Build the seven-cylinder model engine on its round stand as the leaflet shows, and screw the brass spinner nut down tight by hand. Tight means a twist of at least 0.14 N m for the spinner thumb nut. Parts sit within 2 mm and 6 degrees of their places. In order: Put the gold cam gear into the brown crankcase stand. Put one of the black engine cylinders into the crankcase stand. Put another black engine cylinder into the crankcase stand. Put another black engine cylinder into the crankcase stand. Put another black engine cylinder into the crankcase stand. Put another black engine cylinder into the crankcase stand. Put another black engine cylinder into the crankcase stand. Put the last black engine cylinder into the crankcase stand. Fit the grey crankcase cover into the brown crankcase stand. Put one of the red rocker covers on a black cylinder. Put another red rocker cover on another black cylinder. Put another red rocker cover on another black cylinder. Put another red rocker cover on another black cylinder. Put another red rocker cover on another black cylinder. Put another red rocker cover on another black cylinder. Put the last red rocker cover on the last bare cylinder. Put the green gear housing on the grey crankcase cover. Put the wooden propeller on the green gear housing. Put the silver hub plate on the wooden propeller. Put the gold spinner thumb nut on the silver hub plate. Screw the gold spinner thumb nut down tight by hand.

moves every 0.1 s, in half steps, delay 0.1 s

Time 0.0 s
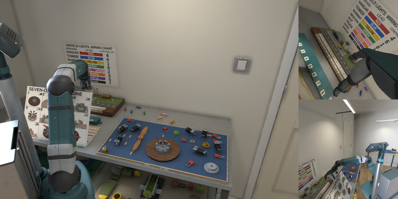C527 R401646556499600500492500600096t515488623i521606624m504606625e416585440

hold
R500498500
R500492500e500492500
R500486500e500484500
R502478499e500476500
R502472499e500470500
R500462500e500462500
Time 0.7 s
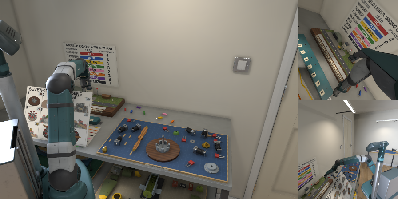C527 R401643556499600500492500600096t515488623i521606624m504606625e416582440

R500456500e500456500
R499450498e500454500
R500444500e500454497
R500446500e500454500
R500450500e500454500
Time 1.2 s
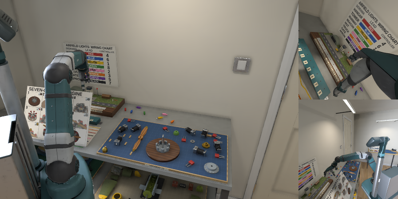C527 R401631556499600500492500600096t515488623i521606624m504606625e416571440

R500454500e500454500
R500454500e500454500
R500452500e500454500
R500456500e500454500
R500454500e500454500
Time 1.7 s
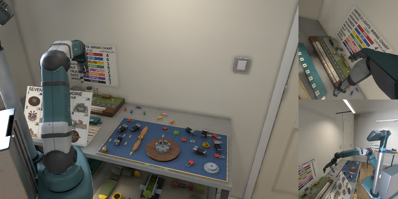C527 R401619556499600500492500600096t515488623i521606624m504606625e416560440

R502454499e500454500
R502454499e500454500
R500454500e500454500
R500452500e500454500
R500454500e500454500
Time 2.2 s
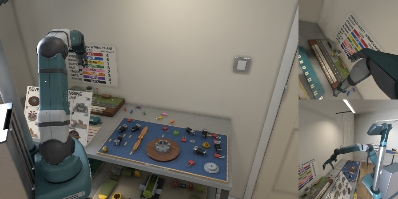C527 R401607556499600500492500600096t515488623i521606624m504606625e416548440

R502456499e500454500
R500454500e500454500
R500452500e500454500
R499454498e500454500
R500454500e500454500
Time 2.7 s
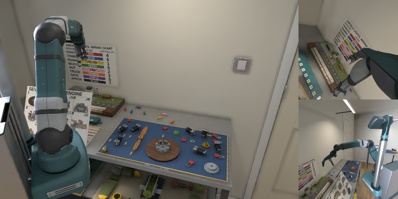C527 R401597556499600500492500600096t515488623i521606624m504606625e416536440

R500456500e500454500
R500456500e500454500
R502454499e500454500
R502452499e500454500
R500452500e500454500
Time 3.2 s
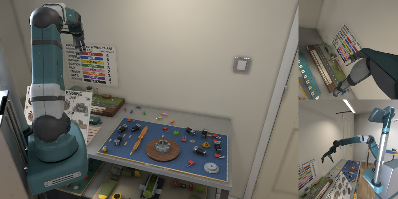C527 R401584556499600500492500600096t515488623i521606624m504606625e416524440

R500454500e500454500
R500454500e500454500
R500454500e500454500
R499454498e500454500
R499454498e500454500
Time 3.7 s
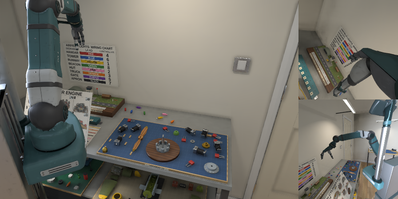C527 R401572556499600500492500600096t515488623i521606624m504606625e416512440

R502454499e500454500
R502456499e500456500
R500460500e500458500
R500466500e500458500
R500472500e500462500
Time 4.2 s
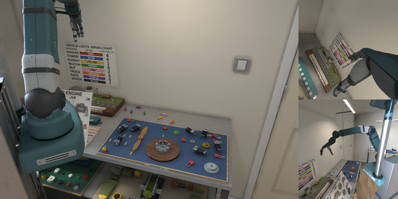C527 R401561556499600500492500600096t515488623i521606624m504606625e416501440

R502480499e500474500
R502488499e500486500
hold
R500498500
hold
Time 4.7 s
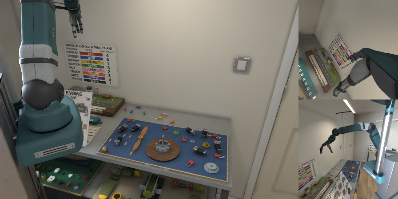C527 R401556556499600500492500600096t515488623i521606624m504606625e416495440

hold
hold
B500500495
B500500486
B500500473
B500500461
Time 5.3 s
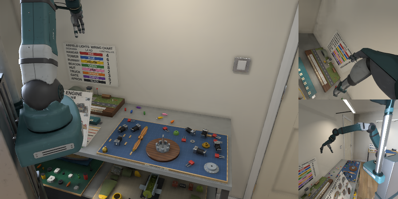C527 R404556556500600500493500600096t515488623i521606624m504606625e416495440

R504500499 B500500449
B500500439
B500500431
R502498499 B500500425
R502498499 B500500421
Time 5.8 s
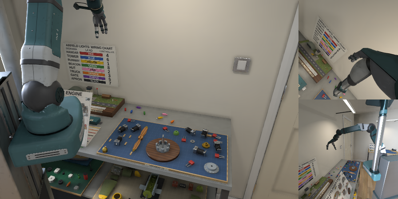C527 R438557553500600500514500599096t515488623i521606624m504606625e425495437

B500500418
B500500417
B500500418
B500500421
B500500427
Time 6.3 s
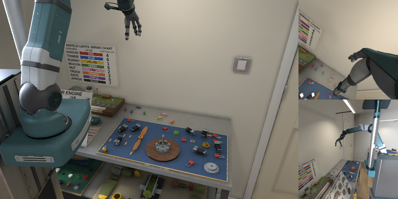C527 R482556537500600500542500591096t515488623i521606624m504606625e436495430

B500500434
B500500444
B500500453
R498500501 B500500464
B500500477
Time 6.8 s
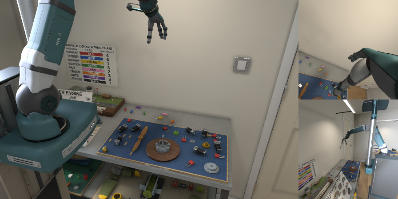C527 R510556518500600500560500580096t515488623i521606624m504606625e443495422

B501500490
R497498500 B506500498
B517500501
B532500501
R509502498 B545500500
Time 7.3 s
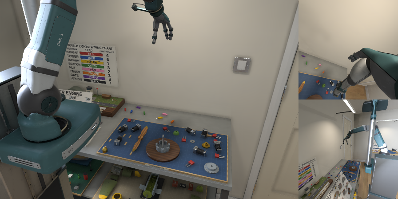C527 R516556514500600500562500578096t515488623i521606624m504606625e447495420

B555500500
B562500500
B566500500
B566500500
B562500500
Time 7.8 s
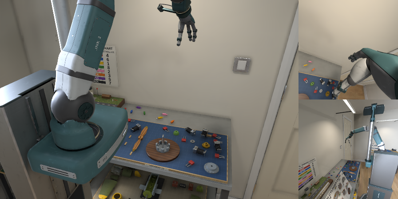C527 R545556505500600500562500578096t515488623i521606624m504606625e473495412

B556500500
B547500500
B535500500
B520500500
B508500501
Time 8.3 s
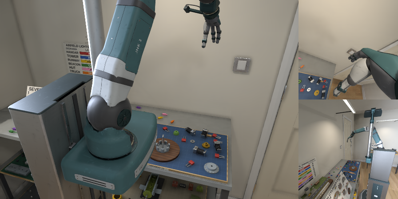C527 R569556498499600500562500578096t515488623i521606624m504606625e498495404

R493498501 B501500507
B499500515
B499500525
R502500499 B500500534
R498500501 B500500542
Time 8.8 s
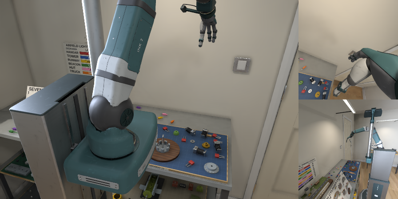C527 R563556503499600500558500581096t515488623i521606624m504606625e499495404

B500500550
R498500501 B500500558
B500500565
B500500570
R497500500 B500500576
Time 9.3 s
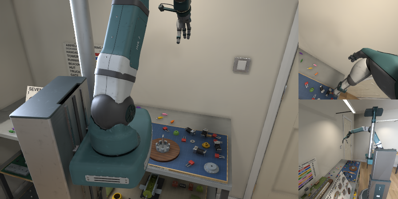C527 R537556520499600500541500591096t515488623i521606624m504606625e494495411

B500500581
B500500584
B500500586
B500500587
B500500588
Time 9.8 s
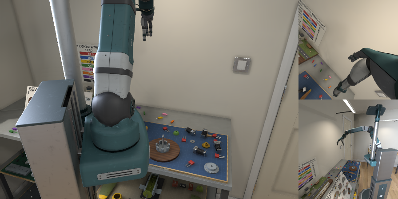C527 R492556536499600500513500599096t515488623i521606624m504606625e483495418

R499498498 B500500587
B500500586
B500500583
B500500579
B500500575
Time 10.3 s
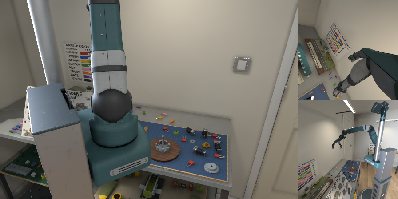C527 R443556537499600500483500598096t515488623i521606624m504606625e469495423

B500500569
B500500563
R502500499 B500500556
R503500500 B500500548
B500500540
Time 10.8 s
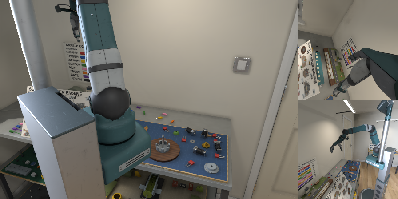C527 R407556529499600500461500592096t515488623i521606624m504606625e458495423

B500500531
B500500522
R503500500 B500500513
hold
hold
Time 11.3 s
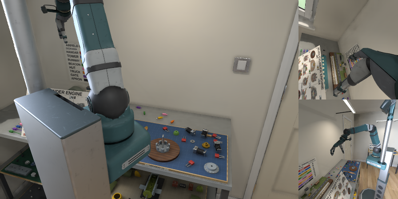C527 R394556523500600500453500588096t515488623i521606624m504606625e454495422

hold
R513508497500502500500t500509501i500491501m500491500 B500500500
R531518493500504500500t500511501i500488501m500488500
R557534487500508500500t500513501i500486501m500488500
R581550483500512500500t500512500i500489500m500488500
R602566479500516500500t500512500i500489500m500488500
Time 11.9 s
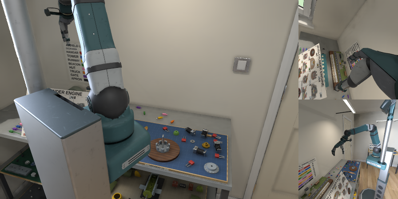C527 R400560522500600500456500590081t515499624i521594626m504595625e456494420

R616574477500518500500t500512500i500490500m500488500
R625578476499520498500t500512500i500489500m500488500
R627578476499522498500t500501500i500499500m500499500
R627578476502522499500t500506499i500496499m500498499
R627578476502524499500t500503500i500496500m500495500
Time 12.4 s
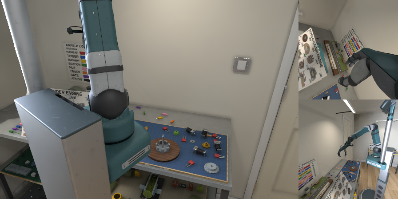C527 R428579516499600500471500596049t515515625i521579626m504579625e464490413

R627578476499524498500i500495500m500495500
R627580476499526498500t500503500i500497500m500496500
R629580477499526498500t500506499i500496499
R630578476499528498500t500502500i500499500m500499500
R632578475499528498500t500504500i500496500m500498500
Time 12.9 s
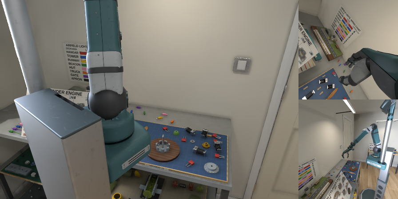C527 R459599509500600500493500600040t515519624i521574625m504575625e470490413

R632580475500530497500t500498500i500501500m500499500
R632580475500530497500t500498500i500501500
R630580476500530497500
R632580475500530497500
R633580474500530497500
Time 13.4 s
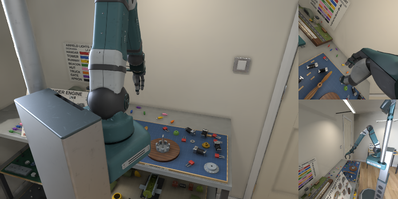C527 R489619503500600500518500598039t515520624i521574625m504574625e479494424

R633580474500530497500
R633580474499530498500
R631580473499530498500
R632580475500530497500
R632580472500528497500
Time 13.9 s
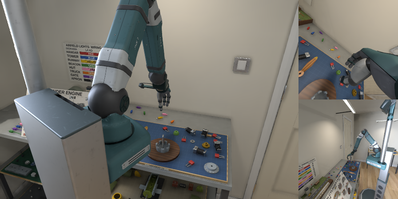C527 R521639496500600499543501590040t515519624i521574625m504574625e496506437

R632580472500526497500
R632580472500526497500
R629580472500526497500
R628580473500524497500
R623580474500522497500
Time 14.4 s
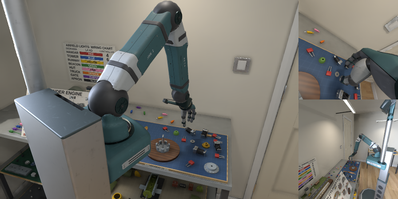C527 R552659490501600499563501578040t515519624i521574625m504574625e518524443

R605574476499518498500
R583566481499514498500
R554548487500508497500
R531532493500504497500
R513516497
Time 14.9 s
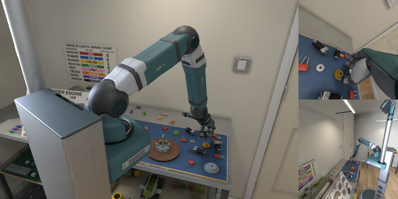C527 R575677485500600498573501568040t515519624i521574625m504574625e532542442

hold
hold
hold
R500504500
R500510500
R497520500
